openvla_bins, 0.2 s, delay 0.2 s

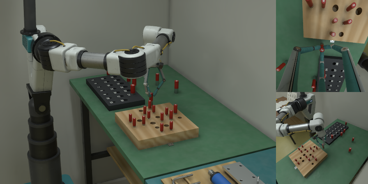R 63 10 2135, 0 92 40, -100 -1 2, 12, tips 0 -12 198, 11 6 199, -12 7 199. Base. Camera 1819, 0 -92 -40

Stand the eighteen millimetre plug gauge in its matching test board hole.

146 120 100 126 113 121 1 128 128 128 128 128 128 128 128 128 128 128 128
